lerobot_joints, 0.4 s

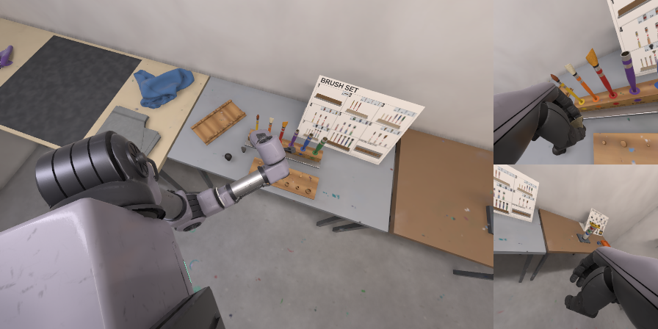R joints 6 17 135 15 -102 12, 440 -311 1120, 0 1 -100, 100 0 0, 24, tips 15 27 124, 22 66 125, 5 66 125, -11 40 66, -27 38 60. L joints -1 -2 101 -37 -89 70, 408 357 939, -2 -1 -100, -29 -96 1, 8, tips 15 -33 124, 21 -56 126, 5 -55 125, -12 -43 56, -28 -40 51. Torso joints 597. Base. Head 64 68. Camera 185 51 1684, 16 34 -93, 90 -44 0
{"right_j1.pos": 6.3, "right_j2.pos": 16.8, "right_j3.pos": 134.6, "right_j4.pos": 15.1, "right_j5.pos": -102.3, "right_j6.pos": 12.3, "right_grip.pos": 25, "right_thumb_x.pos": 15.1, "right_thumb_y.pos": 27.3, "right_thumb_z.pos": 124.0, "right_index_x.pos": 22.2, "right_index_y.pos": 65.8, "right_index_z.pos": 125.0, "right_middle_x.pos": 5.0, "right_middle_y.pos": 65.9, "right_middle_z.pos": 125.1, "right_ring_x.pos": -11.3, "right_ring_y.pos": 39.8, "right_ring_z.pos": 65.5, "right_little_x.pos": -27.1, "right_little_y.pos": 37.9, "right_little_z.pos": 59.6, "left_j1.pos": -0.9, "left_j2.pos": -2.1, "left_j3.pos": 101.3, "left_j4.pos": -36.8, "left_j5.pos": -89.0, "left_j6.pos": 69.5, "left_grip.pos": 8, "left_thumb_x.pos": 15.2, "left_thumb_y.pos": -32.7, "left_thumb_z.pos": 123.9, "left_index_x.pos": 21.2, "left_index_y.pos": -55.8, "left_index_z.pos": 125.6, "left_middle_x.pos": 5.0, "left_middle_y.pos": -55.5, "left_middle_z.pos": 125.3, "left_ring_x.pos": -11.8, "left_ring_y.pos": -42.7, "left_ring_z.pos": 55.9, "left_little_x.pos": -27.7, "left_little_y.pos": -40.1, "left_little_z.pos": 50.6, "t1.pos": 596.6, "forward.pos": 0.0, "left.pos": 0.0, "turn_left.pos": 0.0, "pan.pos": 64.2, "tilt.pos": 68.1}

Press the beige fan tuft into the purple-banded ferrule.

{"right_j1.pos": 6.3, "right_j2.pos": 16.8, "right_j3.pos": 134.6, "right_j4.pos": 15.1, "right_j5.pos": -102.4, "right_j6.pos": 12.3, "right_grip.pos": 25, "right_thumb_x.pos": 15.1, "right_thumb_y.pos": 26.5, "right_thumb_z.pos": 124.0, "right_index_x.pos": 22.6, "right_index_y.pos": 65.6, "right_index_z.pos": 124.9, "right_middle_x.pos": 5.0, "right_middle_y.pos": 66.4, "right_middle_z.pos": 125.0, "right_ring_x.pos": -11.4, "right_ring_y.pos": 39.7, "right_ring_z.pos": 65.2, "right_little_x.pos": -27.4, "right_little_y.pos": 38.0, "right_little_z.pos": 59.1, "left_j1.pos": 12.2, "left_j2.pos": -2.5, "left_j3.pos": 99.0, "left_j4.pos": -32.7, "left_j5.pos": -91.3, "left_j6.pos": 52.3, "left_grip.pos": 0, "left_thumb_x.pos": 16.3, "left_thumb_y.pos": -44.9, "left_thumb_z.pos": 120.3, "left_index_x.pos": 20.3, "left_index_y.pos": -48.4, "left_index_z.pos": 122.4, "left_middle_x.pos": 5.0, "left_middle_y.pos": -49.9, "left_middle_z.pos": 122.3, "left_ring_x.pos": -11.6, "left_ring_y.pos": -42.4, "left_ring_z.pos": 56.2, "left_little_x.pos": -27.3, "left_little_y.pos": -39.4, "left_little_z.pos": 51.0, "t1.pos": 596.6, "forward.pos": 0.0, "left.pos": 0.1, "turn_left.pos": 0.0, "pan.pos": 64.1, "tilt.pos": 68.1}
